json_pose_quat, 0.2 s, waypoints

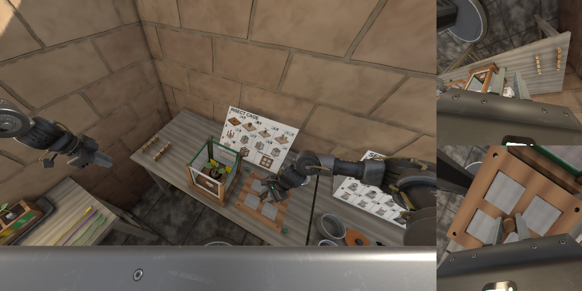R 368 -224 110, -9 33 -94, 96 26 0, 27. L 435 445 329, 13 -29 -95, 91 42 0, 20. Base. Head 0 52. Camera 125 0 831, 62 0 -79, 0 -100 0
{"right": {"position": [0.368, -0.224, 0.110], "rotation": [0.136, -0.598, -0.783, -0.106], "gripper": 0.027}, "left": {"position": [0.435, 0.445, 0.329], "rotation": [0.135, 0.530, 0.832, -0.087], "gripper": 0.020}, "base": [0.000, 0.000, 0.000], "head": [0.001, 0.906]}

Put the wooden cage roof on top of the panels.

{"right": {"position": [0.370, -0.224, 0.168], "rotation": [0.138, -0.597, -0.783, -0.105], "gripper": 0.013}}
